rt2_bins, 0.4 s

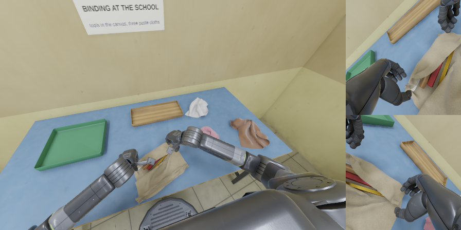R 387 -112 57, -3 4 -100, 93 37 -2, 44, tips 15 17 124, 21 76 125, 4 76 125, -12 77 122, -27 79 109. L 342 92 64, -2 1 -100, -100 0 2, 36, tips 15 -22 124, 21 -73 125, 4 -73 125, -12 -73 122, -27 -75 109. Base. Camera 69 -22 663, 66 -19 -73, -27 -96 0

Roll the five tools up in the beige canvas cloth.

0 129 129 127 128 126 128 138 128 128 128 128 128 128 128 128 128 128 128 128 128 128 128 131 129 127 128 126 128 159 128 128 128 128 128 128 128 128 128 128 128 128 128 128 128 128 128 128
